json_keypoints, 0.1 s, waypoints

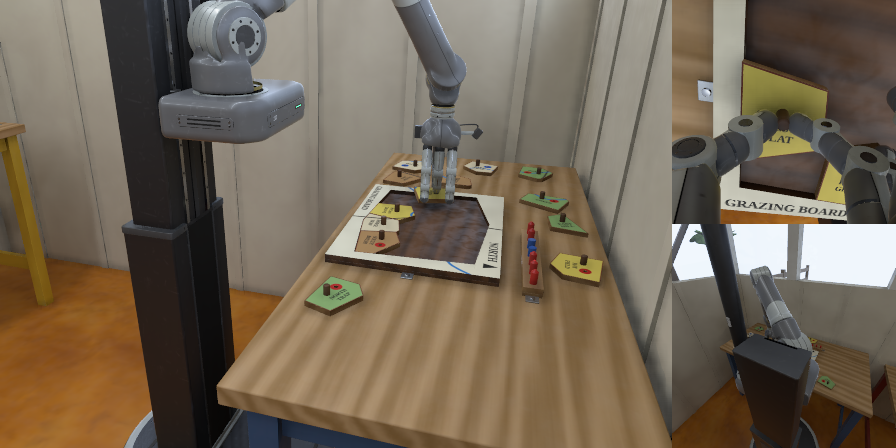R 441 372 61, 0 -2 -100, 13 -99 3, 7, tips 0 -17 175, 30 95 176, 0 13 178, -30 98 175. Base. Camera 578 -990 517, -27 88 -39, 96 29 1
{"arm": {"points": [440.1, 374.7, 180.5, 438.8, 385.1, 60.2, 442.4, 358.4, 60.9], "thumb": [0.0, -17.1, 175.1], "index": [30.3, 94.9, 176.1], "middle": [0.0, 13.1, 177.6], "ring": [-30.3, 98.5, 175.1]}, "base": [0.0, 0.0, 0.000]}

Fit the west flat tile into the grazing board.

{"arm": {"points": [443.4, 377.8, 173.1, 439.6, 382.2, 52.8, 442.3, 362.4, 53.7], "thumb": [0.0, -7.2, 170.9], "index": [30.3, 94.8, 176.1], "middle": [0.0, -3.6, 170.6], "ring": [-30.3, 98.2, 175.3]}}
